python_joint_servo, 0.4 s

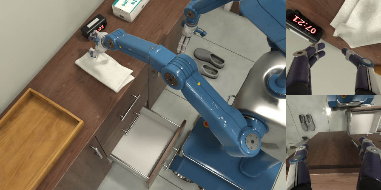R joints 149 -4 111 5 -37 -91, 502 -210 801, 0 -1 -100, 1 100 -1, 126, tips 0 -75 146, 12 74 147, -12 74 147. L joints 119 -12 48 -6 -24 -44, 856 104 890, 72 -2 -69, -32 88 -36, 42, tips 0 30 146, 12 -29 147, -12 -29 147. Torso joints 556. Camera 213 629 1955, 25 -36 -90, -85 -53 -2
right.servo_j([2.593, -0.070, 1.931, 0.088, -0.645, -1.595])
right.gripper.move(0.126)
right.move_thumb(0.000, -0.075, 0.146)
right.move_index(0.012, 0.074, 0.147)
right.move_middle(-0.012, 0.074, 0.147)
left.servo_j([2.072, -0.209, 0.833, -0.108, -0.417, -0.774])
left.gripper.move(0.042)
left.move_thumb(0.000, 0.030, 0.146)
left.move_index(0.012, -0.029, 0.147)
left.move_middle(-0.012, -0.029, 0.147)
torso.move(0.556)

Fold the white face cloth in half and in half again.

left.servo_j([2.137, -0.228, 0.898, -0.084, -0.528, -0.576])
left.gripper.move(0.034)
left.move_thumb(0.000, 0.027, 0.146)
left.move_index(0.012, -0.027, 0.147)
left.move_middle(-0.012, -0.027, 0.147)
